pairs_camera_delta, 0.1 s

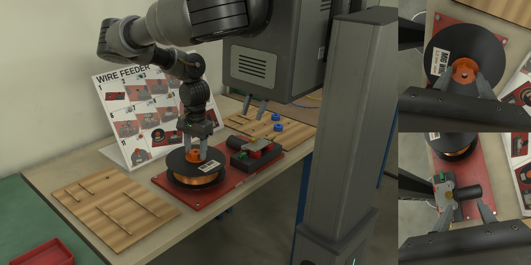R 194 -66 1371, -31 94 13, -70 -32 64, 56. L -12 65 1214, 1 89 46, -75 -29 59, 55. Base. Camera 731, -1 -89 -46

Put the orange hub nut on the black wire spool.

R: position x=+0 y=+0 z=+0 | L: position x=+0 y=+1 z=+1 rotation rx=-0.4 ry=-27.1 rz=-14.0
